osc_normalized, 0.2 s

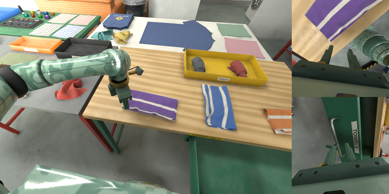R 49 -466 787, 78 -1 -63, 63 -1 78, 28. L 426 160 961, 0 0 -100, -84 -54 0, 44. Base. Head 10 52. Camera 127 13 1406, 61 11 -79, 17 -99 0

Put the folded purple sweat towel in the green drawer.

[0.057, 0.013, 0.259, 0.009, 0.099, 0.008, 0.49, 0.023, 0.008, 0.005, 0.001, 0.001, 0.038, 0.19, 0.000, 0.000, 0.000, 0.000, 0.000]
